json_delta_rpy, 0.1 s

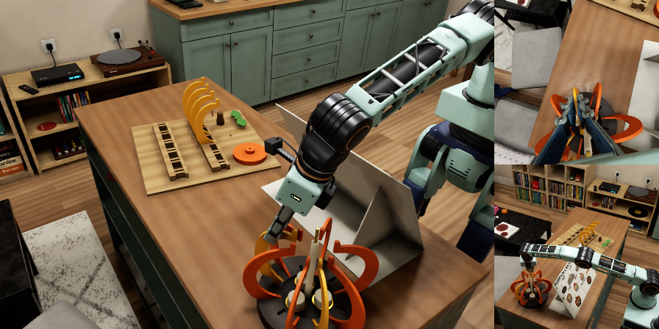R 760 18 178, 17 -28 -94, -86 -52 0, 5. Base. Camera 1094 435 716, -44 -68 -58, -84 54 0

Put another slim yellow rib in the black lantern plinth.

{"arm": {"position": {"x": 0.2, "y": 0.1, "z": -2.0}, "grip": 0.00}}
